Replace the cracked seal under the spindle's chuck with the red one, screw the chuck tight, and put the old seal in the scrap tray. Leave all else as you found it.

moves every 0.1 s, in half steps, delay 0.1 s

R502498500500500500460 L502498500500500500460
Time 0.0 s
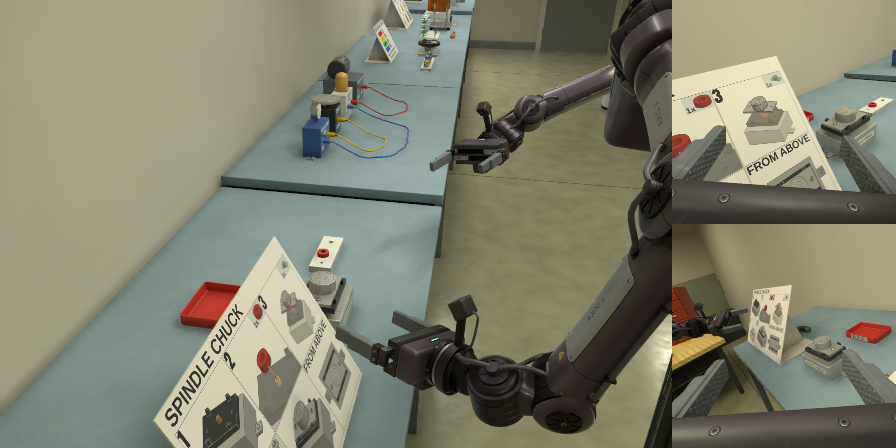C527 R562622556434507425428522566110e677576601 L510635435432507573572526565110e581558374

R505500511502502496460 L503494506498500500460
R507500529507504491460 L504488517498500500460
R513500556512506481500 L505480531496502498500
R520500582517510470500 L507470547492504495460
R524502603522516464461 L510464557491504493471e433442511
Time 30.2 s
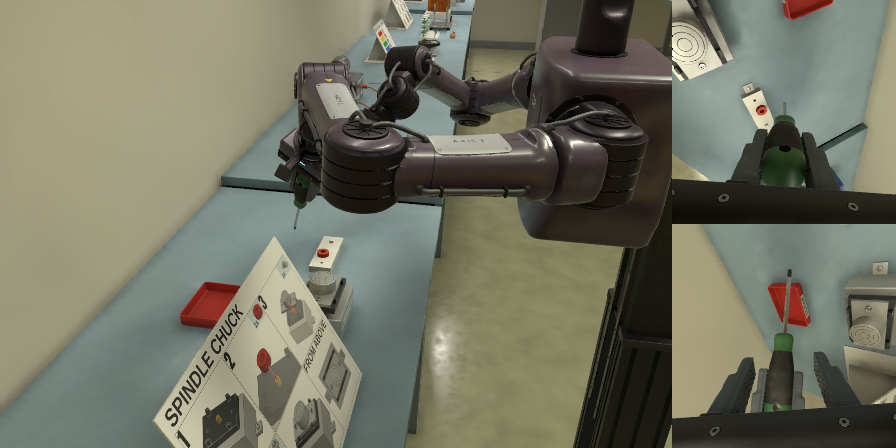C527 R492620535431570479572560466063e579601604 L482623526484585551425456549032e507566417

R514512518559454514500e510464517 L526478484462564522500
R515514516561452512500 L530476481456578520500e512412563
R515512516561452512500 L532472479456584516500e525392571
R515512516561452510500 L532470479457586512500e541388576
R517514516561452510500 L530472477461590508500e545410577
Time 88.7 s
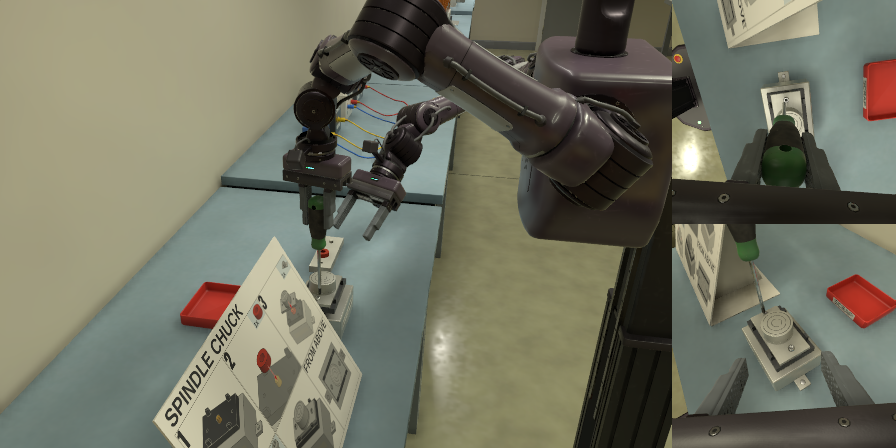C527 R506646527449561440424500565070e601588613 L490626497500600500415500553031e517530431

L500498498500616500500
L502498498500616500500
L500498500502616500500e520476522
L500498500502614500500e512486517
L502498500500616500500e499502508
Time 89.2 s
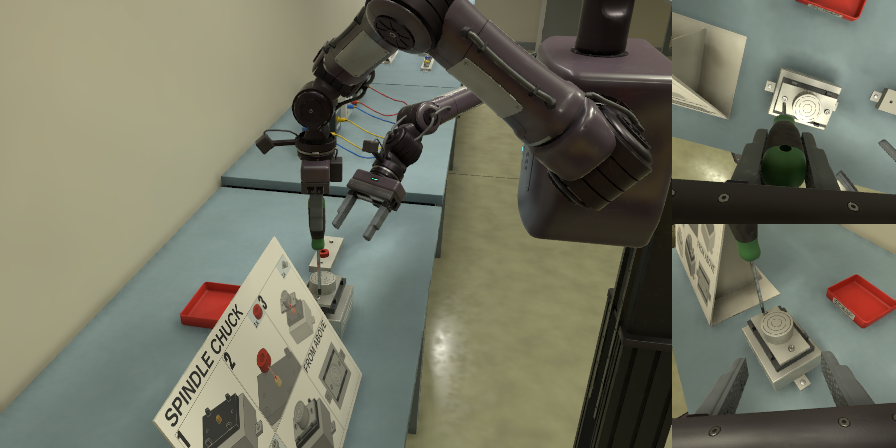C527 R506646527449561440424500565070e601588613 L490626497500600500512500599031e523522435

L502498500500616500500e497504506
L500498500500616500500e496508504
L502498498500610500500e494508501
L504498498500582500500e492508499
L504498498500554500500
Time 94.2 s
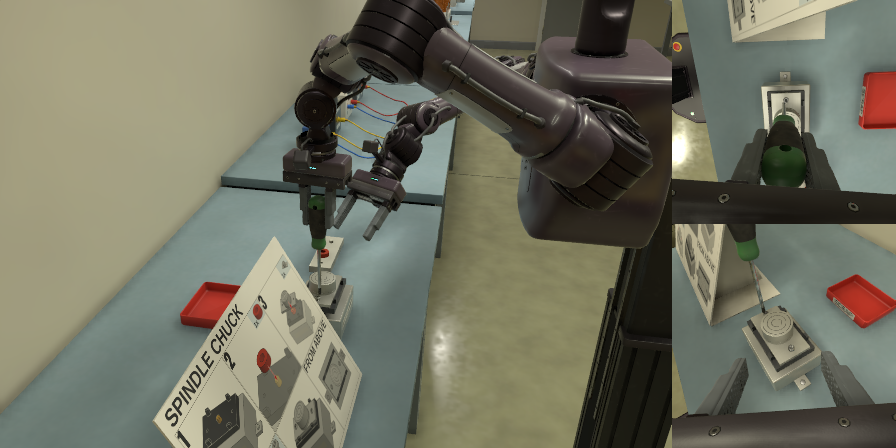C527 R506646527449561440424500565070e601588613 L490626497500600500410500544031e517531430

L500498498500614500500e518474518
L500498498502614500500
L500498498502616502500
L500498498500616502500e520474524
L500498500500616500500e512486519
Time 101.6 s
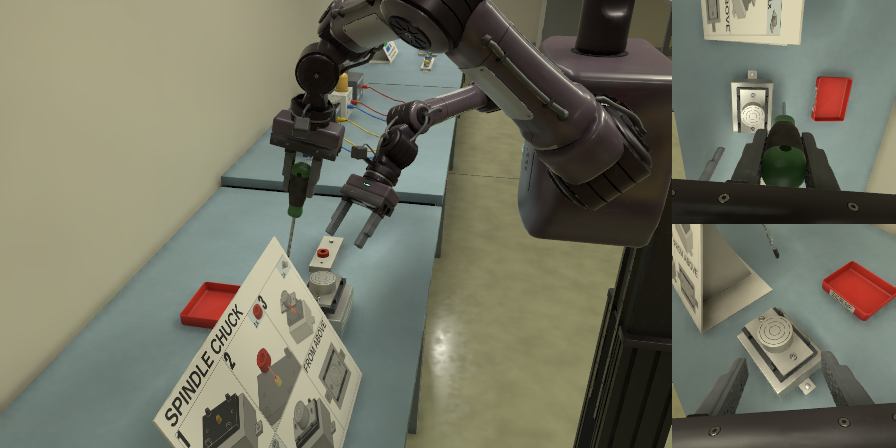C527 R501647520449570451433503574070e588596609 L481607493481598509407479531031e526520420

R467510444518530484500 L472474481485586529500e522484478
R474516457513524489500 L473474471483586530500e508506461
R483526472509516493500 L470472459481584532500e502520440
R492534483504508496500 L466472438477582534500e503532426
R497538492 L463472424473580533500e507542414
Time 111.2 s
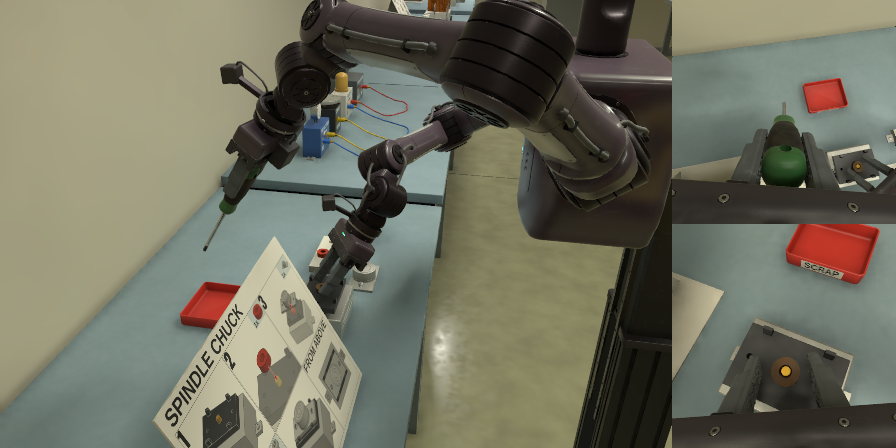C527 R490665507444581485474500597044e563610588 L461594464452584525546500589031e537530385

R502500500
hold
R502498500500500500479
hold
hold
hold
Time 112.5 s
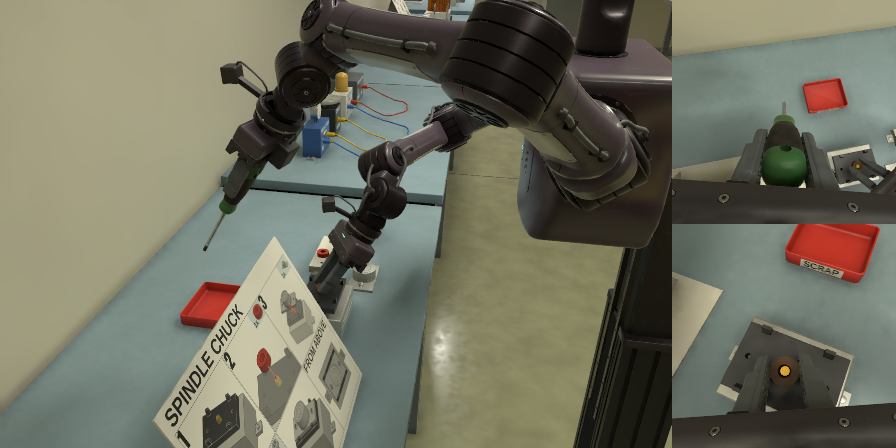C527 R490665507444581485474500597027e563610588 L461594464452584525546500589031e537530385

R502466498
R496466504
R481470506500502502500
R457478508
R433486511500504502500
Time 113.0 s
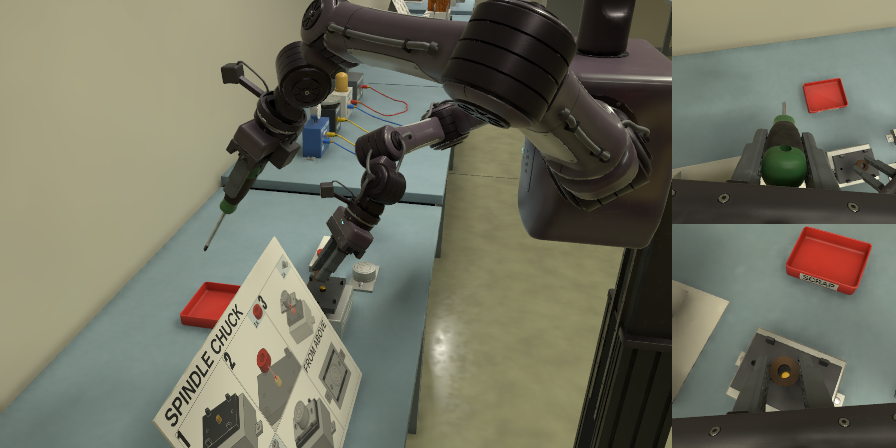C527 R489658507443581485475500597027e561609587 L461594464452584525546500589031e537530385

R414494516500504504500
R402498516499504506500
R398500518497504506500
R400502518498504504500
R404512519500502504500
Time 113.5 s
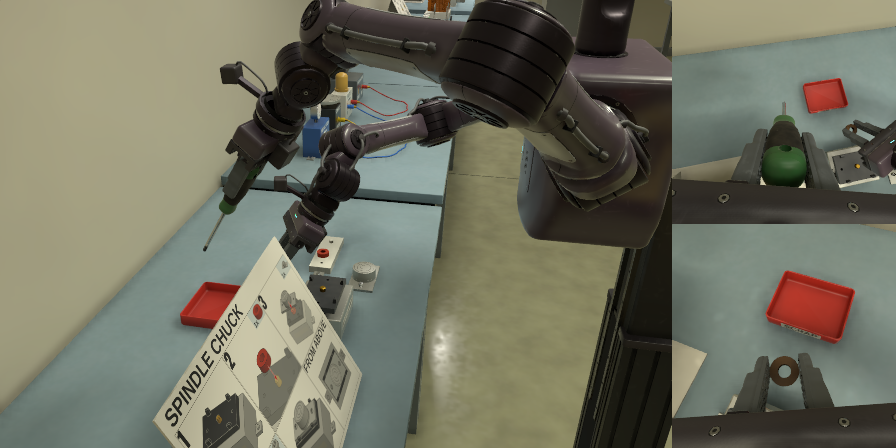C527 R464657511441579487478500598027e553605581 L461594464452584525546500589031e537530385

R410524515499502506500
R424542515
R438554514
R459548510
R477532506
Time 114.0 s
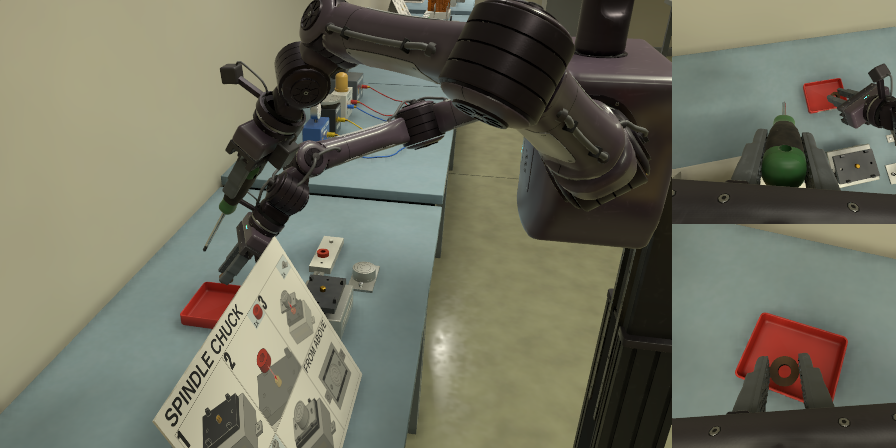C527 R440666515439578487480500598027e544603570 L461594464452584525546500589031e537530385

R491516505
hold
hold
hold
hold
hold
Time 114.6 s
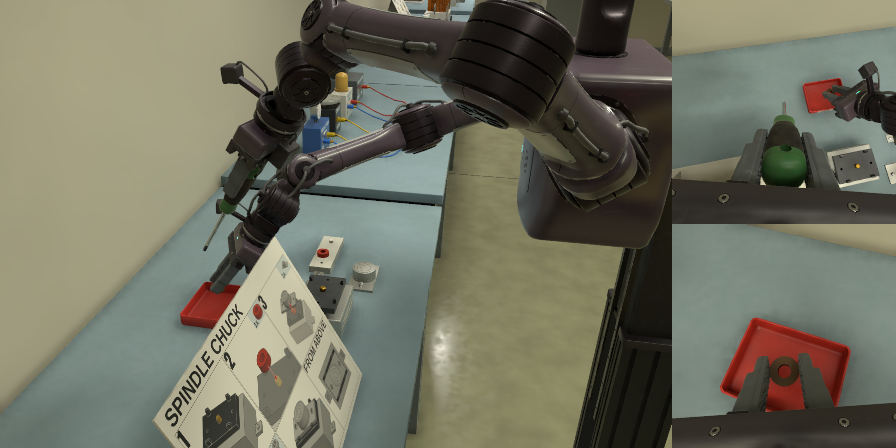C527 R436671516438578487480500598027e543603567 L461594464452584525546500589031e537530385

hold
R504498502
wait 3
R502506502
R502516502
R504528500
R504536500
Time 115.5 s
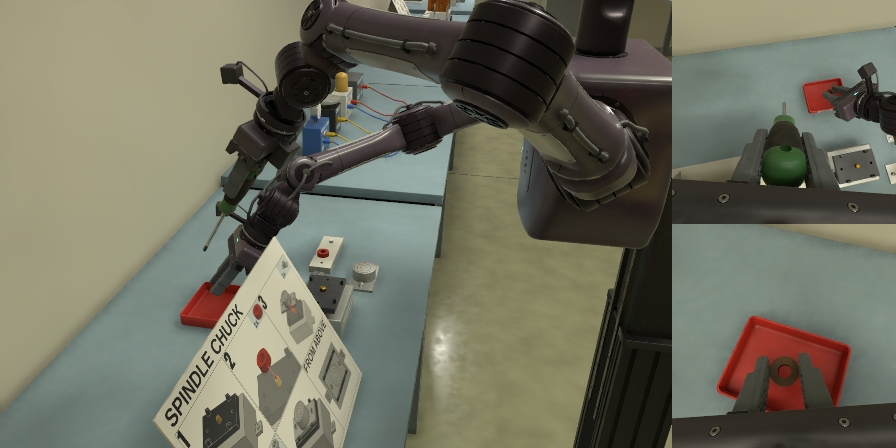C527 R436673516438578487480500598027e543604566 L461594464452584525546500589031e537530385

R504536500
R504528500
R504518502
R504508500500500500517
R504502500
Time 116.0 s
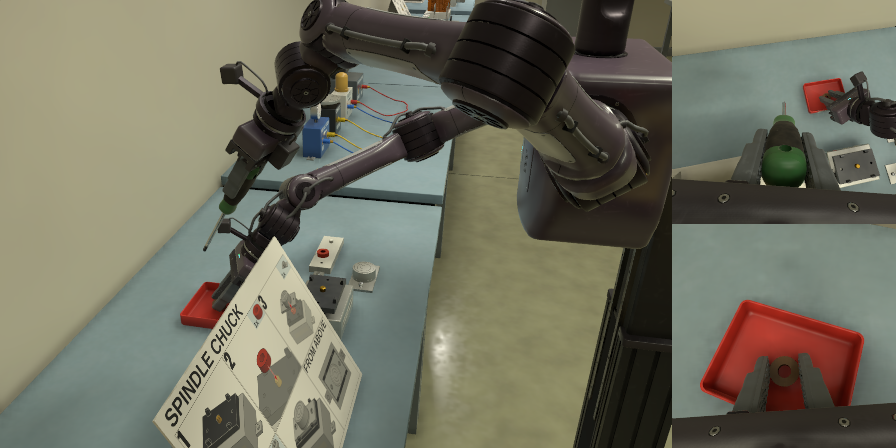C527 R436681516438578487480500598027e544607563 L461594464452584525546500589031e537530385

hold
hold
hold
hold
hold
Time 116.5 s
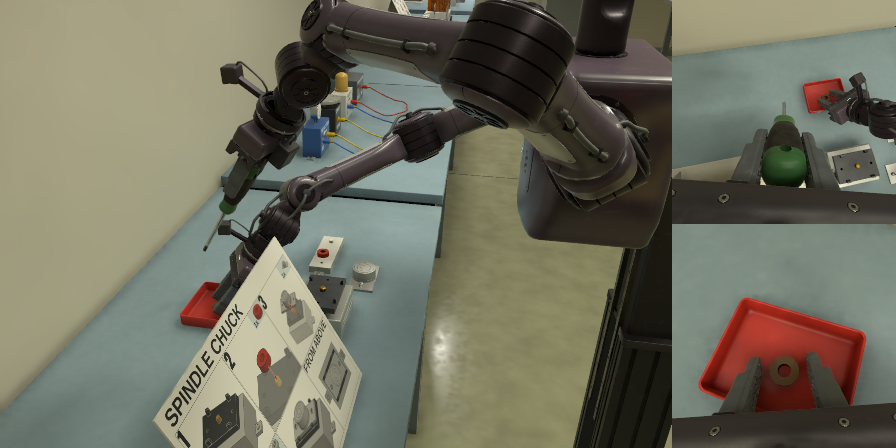C527 R437682516438578488480500598044e544607563 L461594464452584525546500589031e537530385

hold
R502486502
R502474502
R504456500
R506444503
R515444516
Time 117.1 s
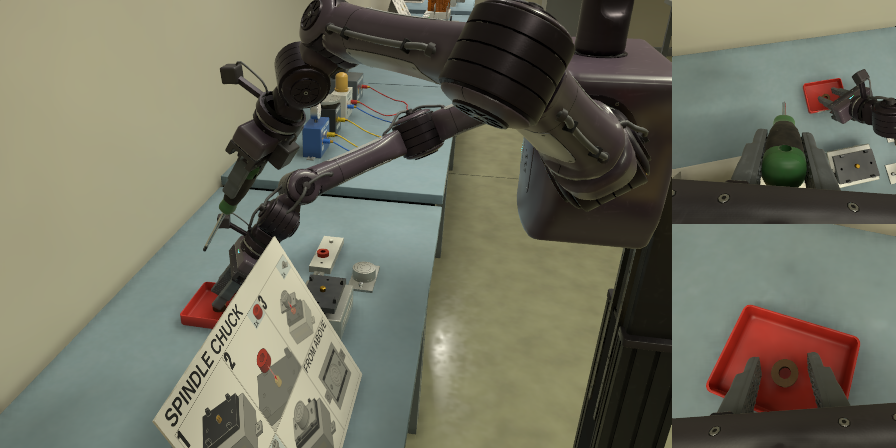C527 R437677516438578487480500598044e543605565 L461594464452584525546500589031e537530385

R531452527
R551468549500498498500
R570480567
R581488576500498496500
R583490579e567500575
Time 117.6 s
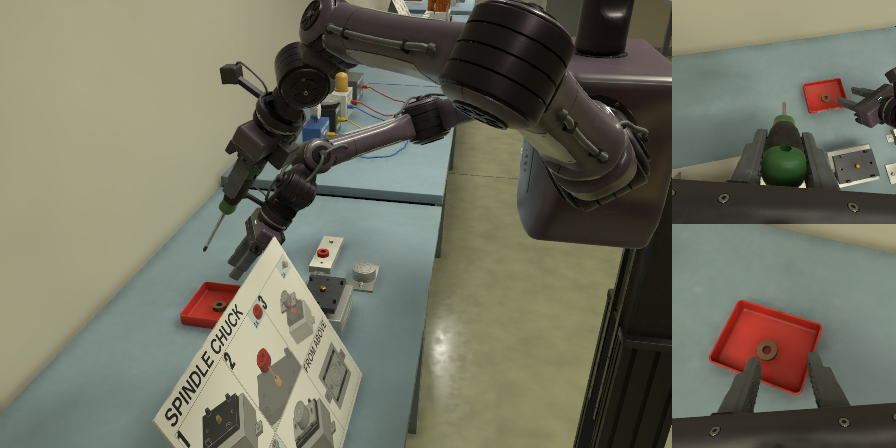C527 R447666526439578487479500598044e551603581 L461594464452584525546500589031e537530385

R585494579500496496500
R585494579
R585492579500498496500 L502498500
R585494579500498496500
R583494579500496496500
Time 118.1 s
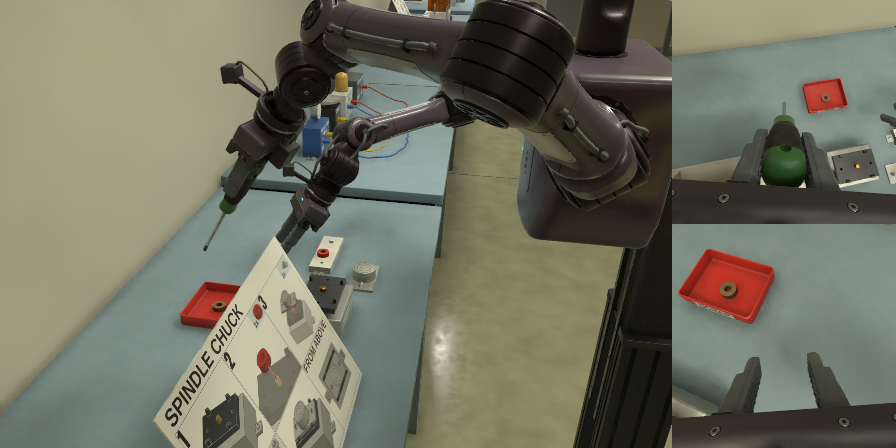C527 R470663548442580487477499597044e573599601 L461594464452584525546500589031e537530385

R579498574
R562508559500498498500
R544518541
R526524523
R511522507
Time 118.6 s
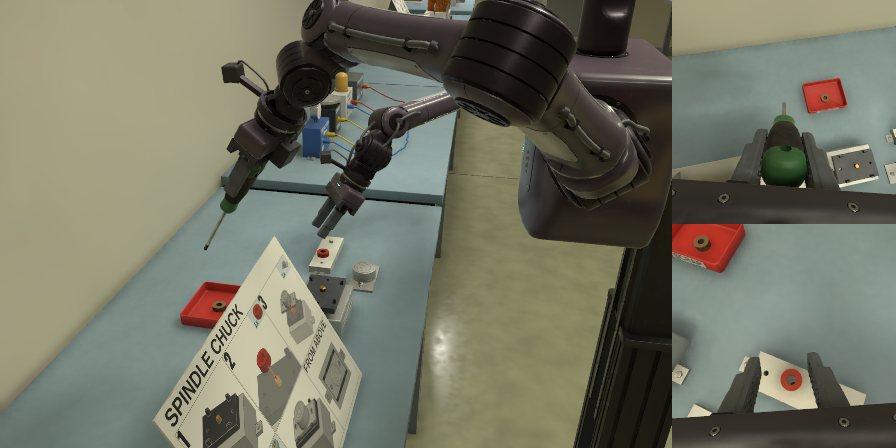C527 R489665565443581486475500597044e593591611 L461593464452584525546500589031e536530385

R502512500
R502504498
hold
hold
R502498500
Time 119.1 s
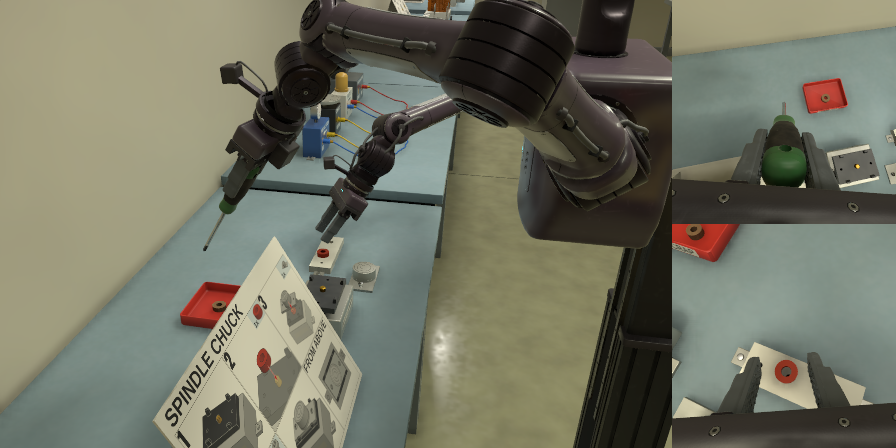C527 R490668566444581486475500597044e594591611 L461594464452584525546500589031e536530385

hold
hold
R500498498
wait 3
R500504498
R500512498
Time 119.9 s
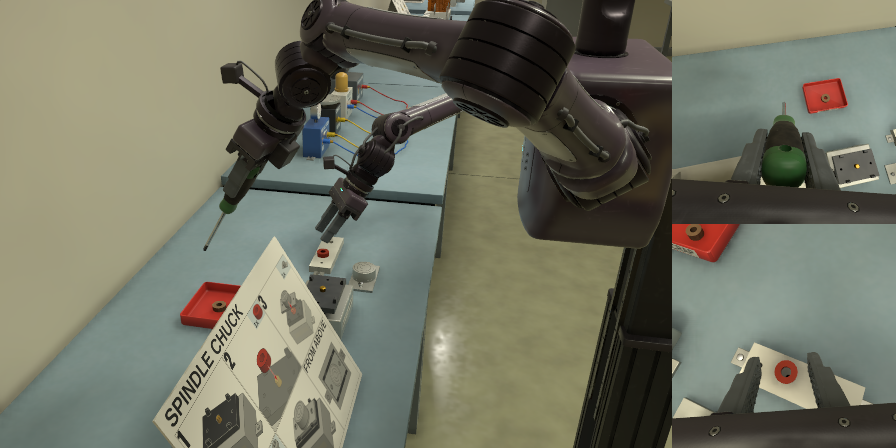C527 R490668566444581486475500597044e594591611 L461594464452584525546500589031e536530385

R500522498
R500528498
R500528498
R500526500
R502522498
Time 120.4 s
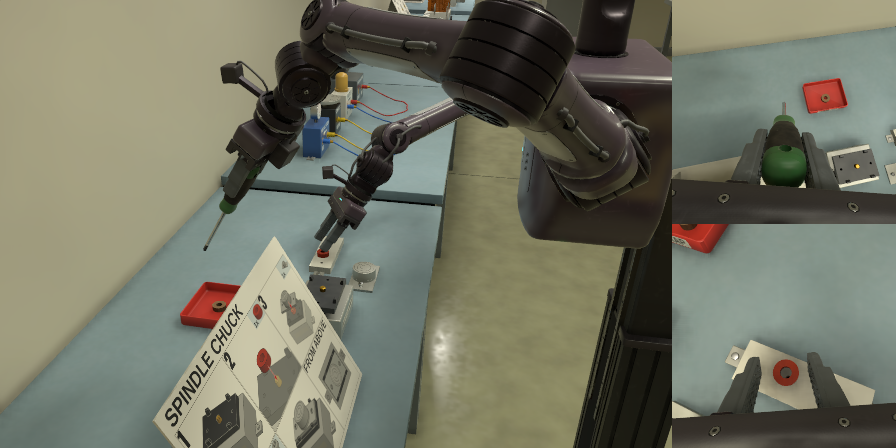C527 R489674566444581486475500597044e593594610 L461594464452584525546500589031e536530385

R502518498
R502510498
R502506500
hold
R502500498
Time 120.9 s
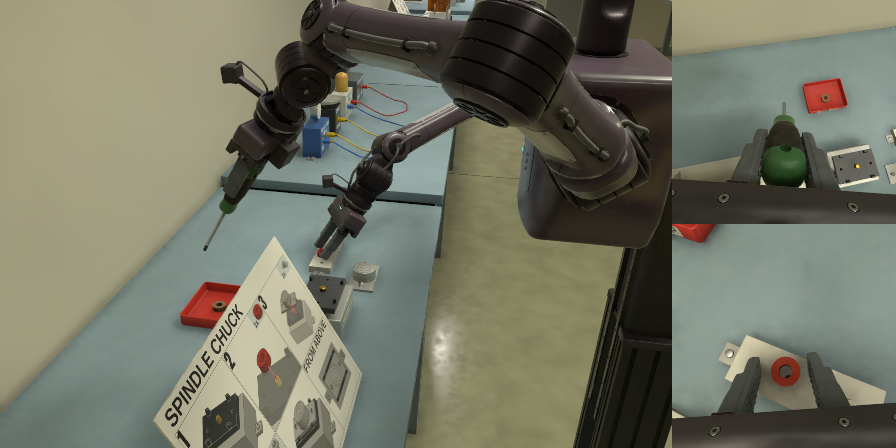C527 R489679566444581486475500597044e592596609 L461594464452584525546500589031e536530385

R502498498500500500481
hold
hold
hold
hold
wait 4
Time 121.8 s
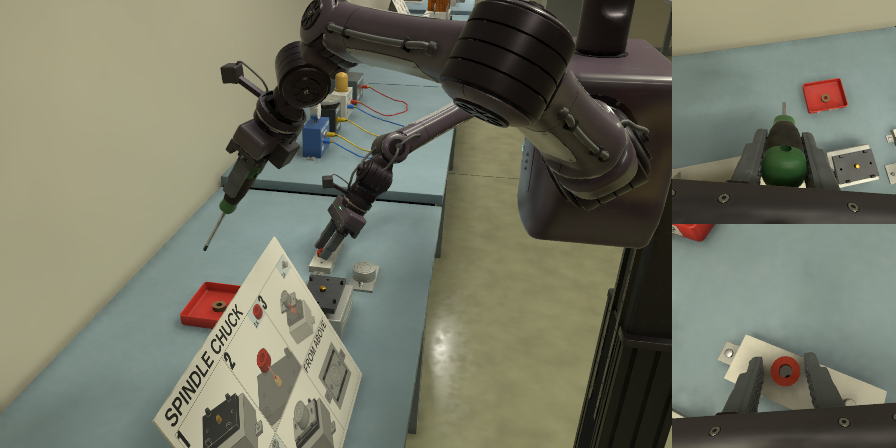C527 R489679566444581486475500597031e592596609 L461594464452584525546500589031e536530385

hold
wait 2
R502490498
R502478498
R502462496
R503450490
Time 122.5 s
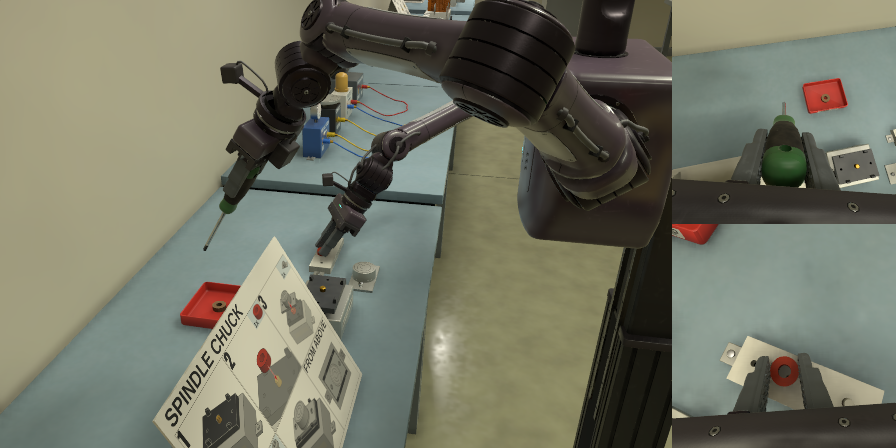C527 R489677566444581486475500597026e592595610 L461594464452584525546500589031e536530385

R503442474
R503440452
R503440432
R502444418
R503458408
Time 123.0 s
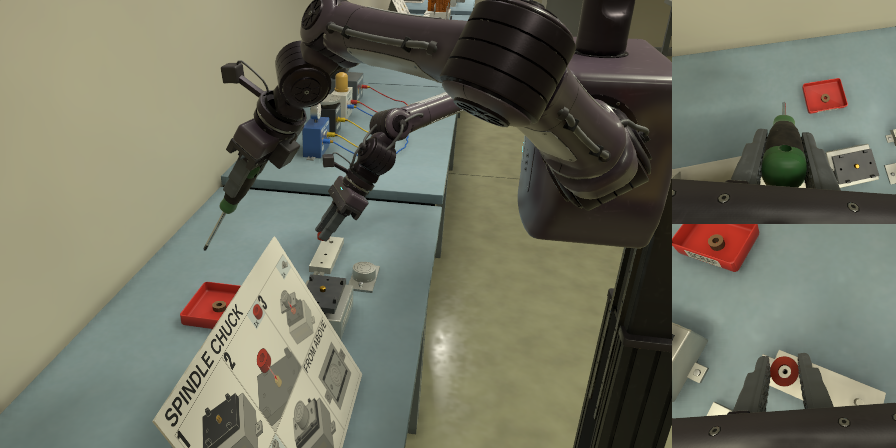C527 R490662556444581486475500597026e590593610 L461594464452584525546500589031e536530385

R504474402e435520469
R504488398
R504496396
R506500396
R506500400
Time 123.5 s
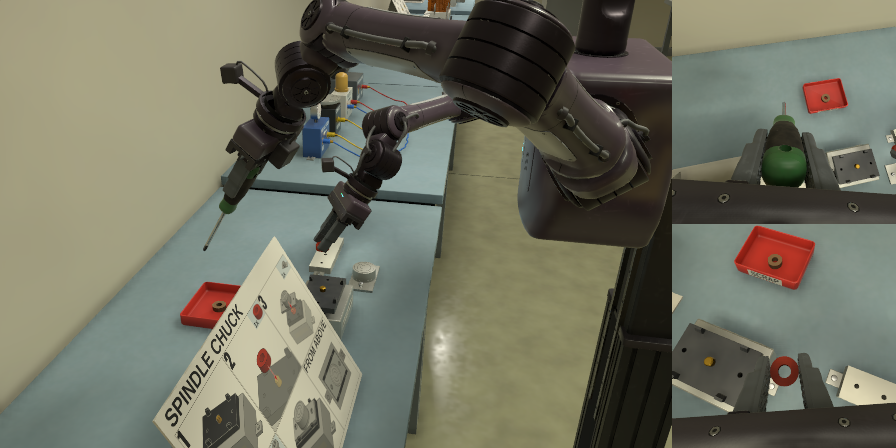C527 R490656528444581486475500597026e573600601 L461594464452584525546500589031e536530385

R505504412
R505512432
R504520460
R504524484
R504522496
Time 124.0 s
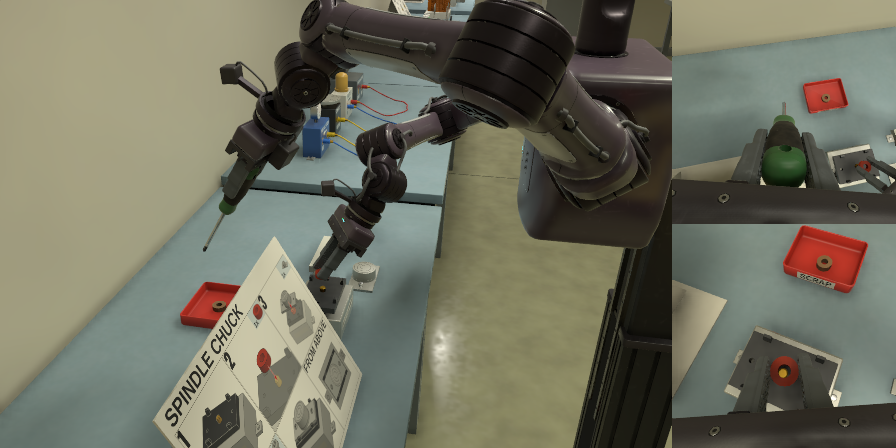C527 R490659507444582486475499597026e560607588 L461594464452584525546500589031e536530385

R504514502
hold
R502500500
hold
hold
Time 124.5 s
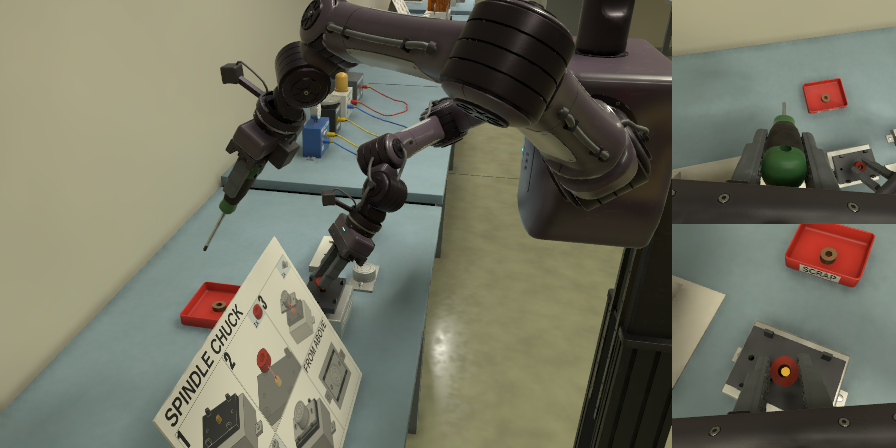C527 R490662507444581486475500597026e561608588 L461594464452584525546500589031e536530385

R502498502
R502500502
R502502502
R502506502
R502508502
R502508502
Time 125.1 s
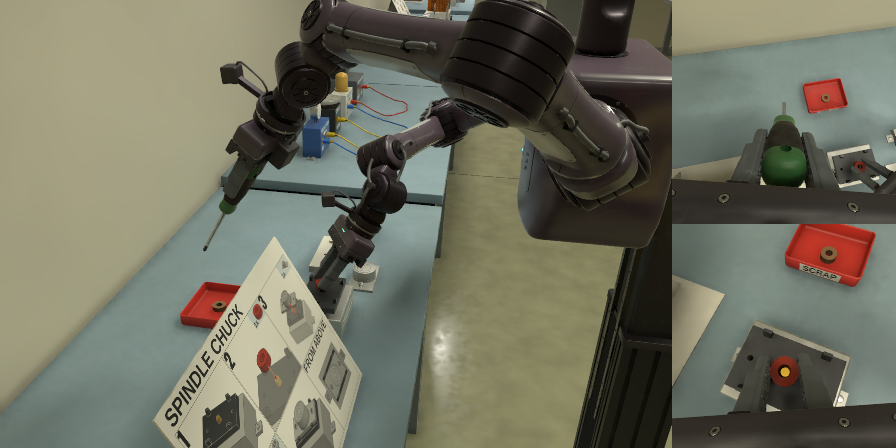C527 R490663507444581486475500597026e561608588 L461594464452584525546500589031e536530385

R502508500
R502508500
R502506500
hold
R502500502
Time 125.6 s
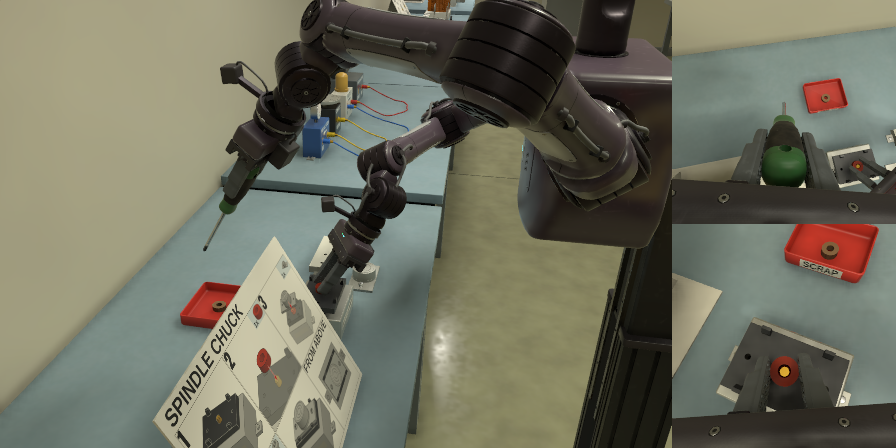C527 R490666507444581486475500597026e562608588 L461594464452584525546500589031e536530385

hold
hold
R502500500500500500517
hold
hold
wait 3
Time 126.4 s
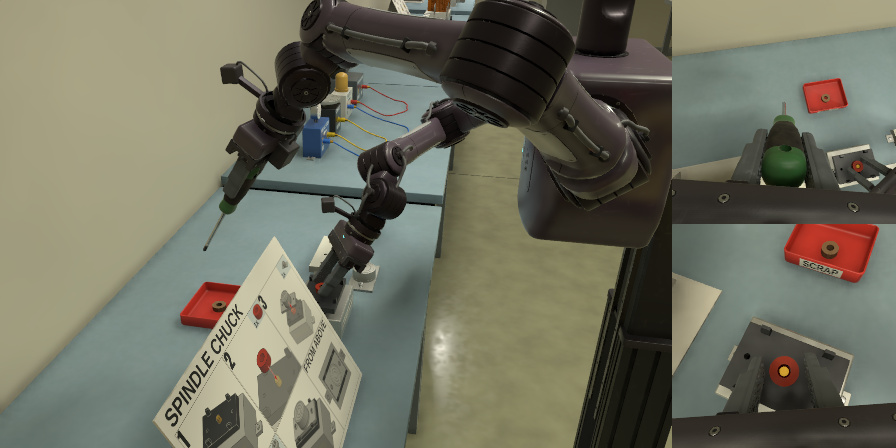C527 R490666507444581486475500597044e562608588 L461594464452584525546500589031e536530385

R504494502
R504486502
R504474504
R507464507500498500500
R516464524500494500526
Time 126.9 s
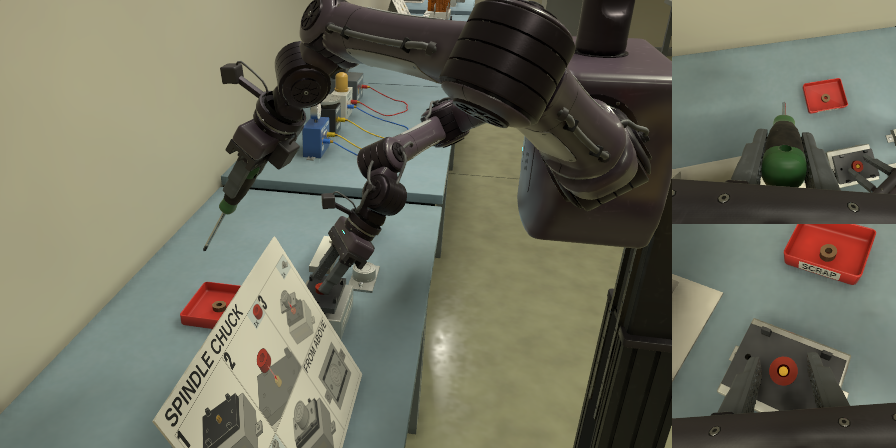C527 R490663507444581486475500597043e561608588 L461594464452584525546500589031e536530385

R527472547500490498500
R541484572500486498500
R551494590500482498500
R555502596500480498500
R553510592500480500500
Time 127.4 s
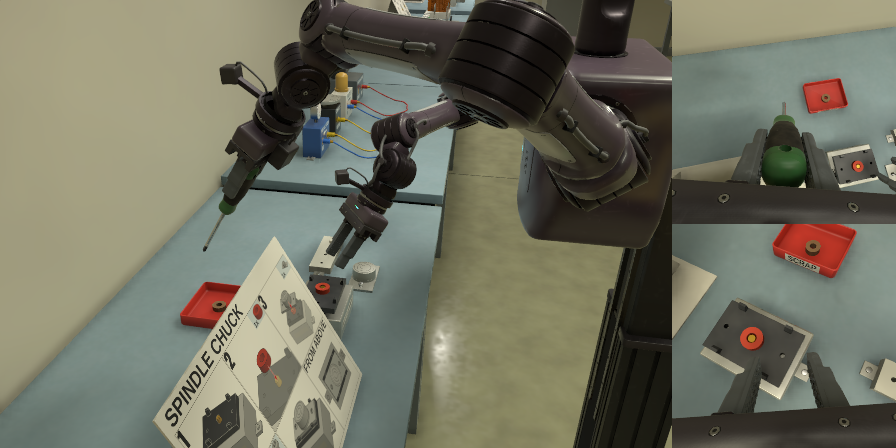C527 R499657522447582480464500593043e575600602 L461594464452584525546500589031e536530385

R548528581500484500500
R541546568500492500500
R531552551500496500500
R519542534
R510526519
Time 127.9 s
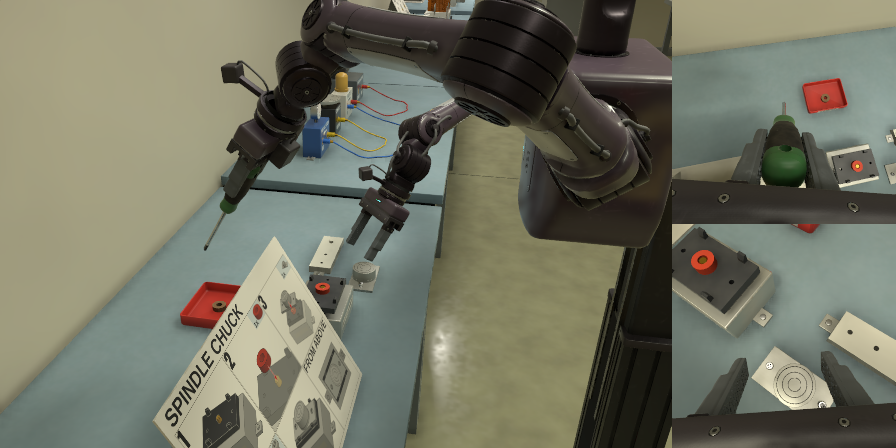C527 R511666543450582474453500588069e599589613 L461594464452584525546500589031e536530385

R505512507
hold
R502498498
hold
hold
R502506498
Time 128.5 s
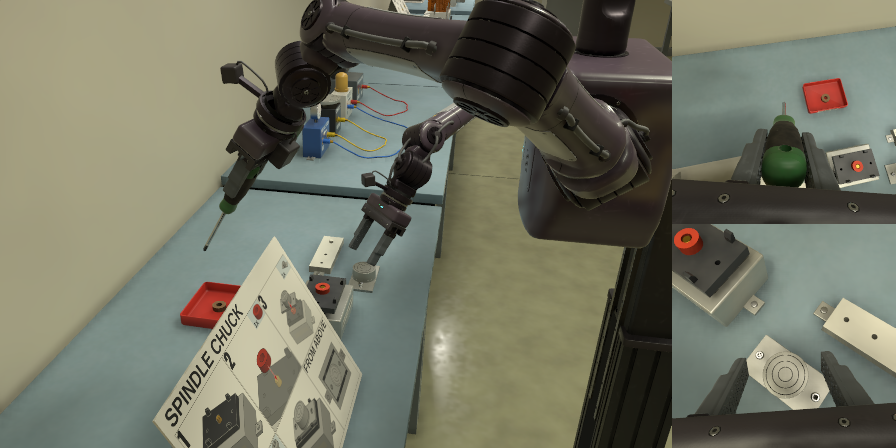C527 R512670546450582474453500588069e601589613 L461594464452584525546500589031e536530385

R502516498
R502528498
R504534498
R504534498
R502530498
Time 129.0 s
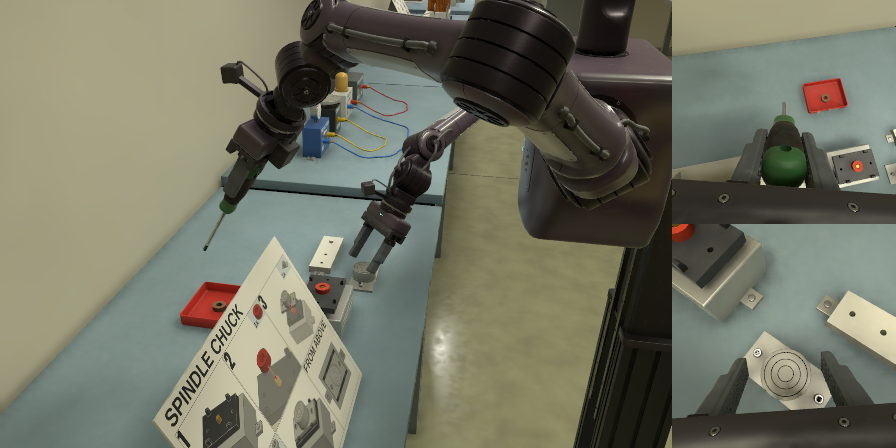C527 R512676546450582474453500588069e600591612 L461594464452584525546500589031e536530385

R502522500
R502514498
hold
R502500500
R502498500500500500460
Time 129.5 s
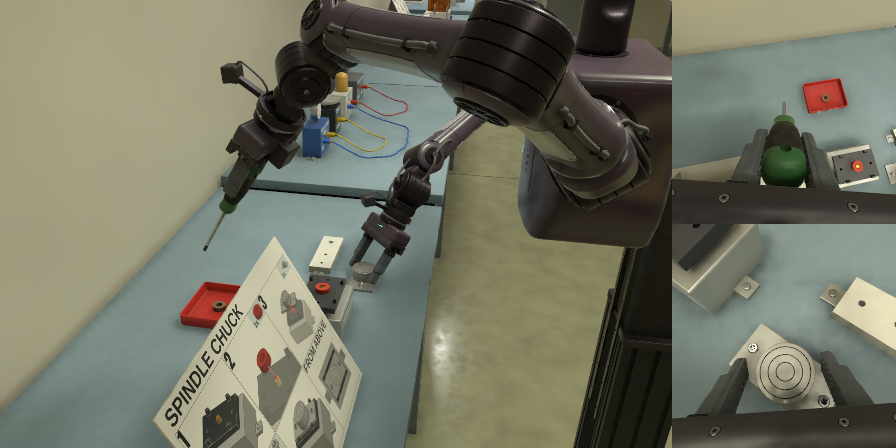C527 R512681545450582474453500588069e600594611 L461594464452584525546500589031e536530385

R502498500500500500460
R502498500500500500460
hold
R502498498500500500460
R502498498500500500460
R500498498500500500490
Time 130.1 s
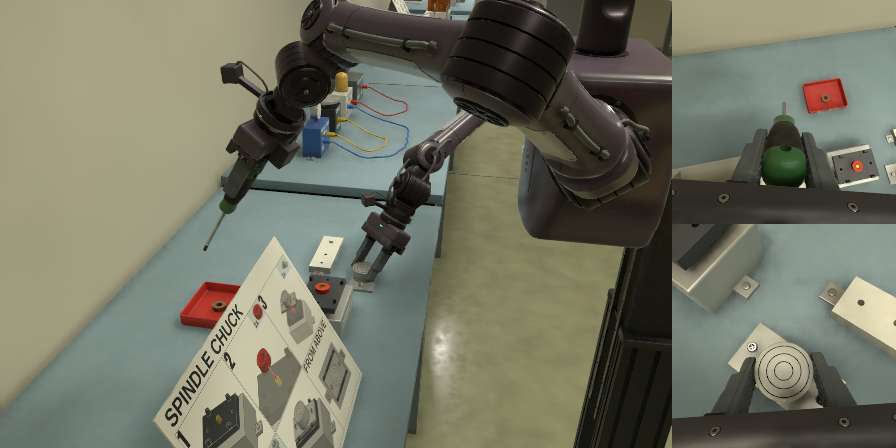C527 R513681546450583474453500588051e600594611 L461594464452584525546500589031e536530385

R500498498500500500490
R502498498500500500490
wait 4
R502498500
hold
hold
R502490500
R502480500
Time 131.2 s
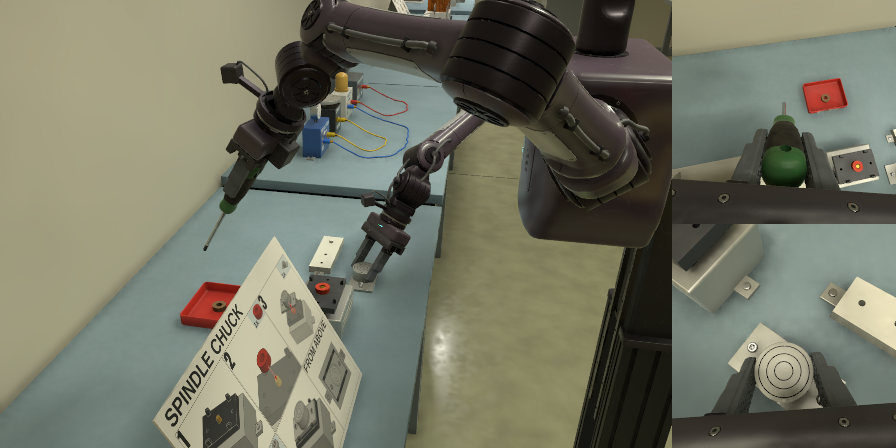C527 R512681545450583474453500588051e600594611 L461594464452584525546500589031e536530385

R500464498
R500448496
R497430490
R493420485
R488420477
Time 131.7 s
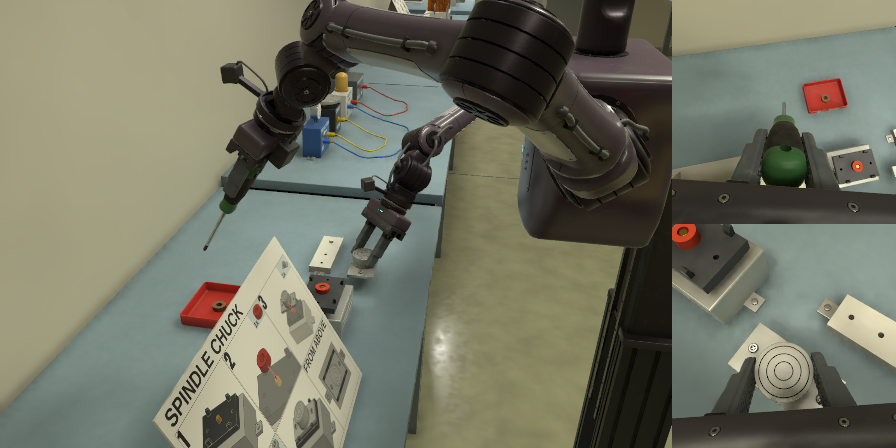C527 R512670545450583474453500588051e600590613 L461594464452584525546500589031e536530385

R483428466
R475450449
R466472434e420530476
R459486424
R456492419
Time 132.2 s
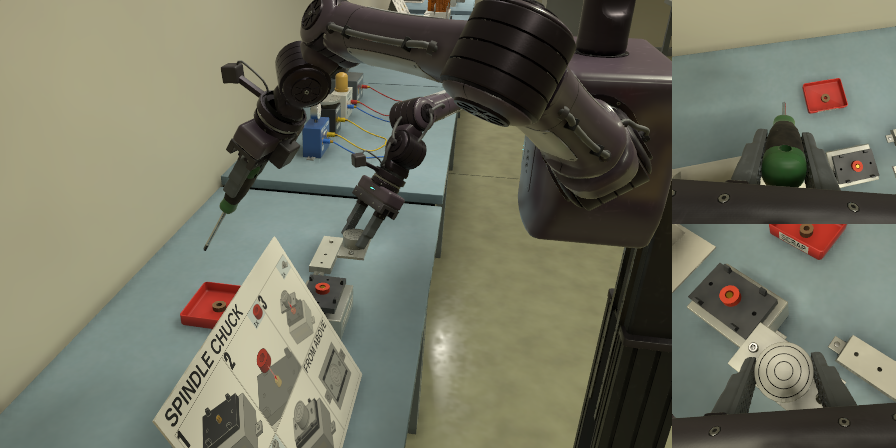C527 R506655533450583473453500588051e588592610 L461594464452584525546500589031e536530385

R456494417
R460496420
R465500428
R472506441
R483512464
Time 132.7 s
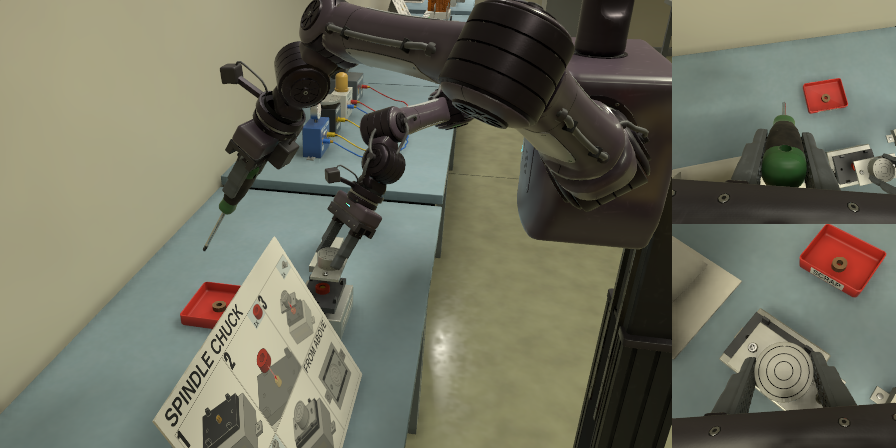C527 R493654511451583474453500588051e565601596 L461594464452584525546500589031e537530385

R493518485
R500518498
R502512500
hold
hold
